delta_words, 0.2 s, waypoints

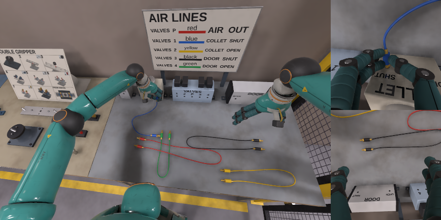R 284 522 263, 0 100 0, -99 0 12, 126, tips 0 -75 146, 12 74 147, -12 74 147. L -105 670 497, 23 96 15, -96 20 20, 4, tips 0 12 145, 12 -10 146, -12 -8 146. Base. Camera 732, -7 85 53, 100 8 0

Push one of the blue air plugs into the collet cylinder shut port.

R away 1 L right 1 down 1 away 4 tipaway 0 close 4t500496499i500505498m500502499
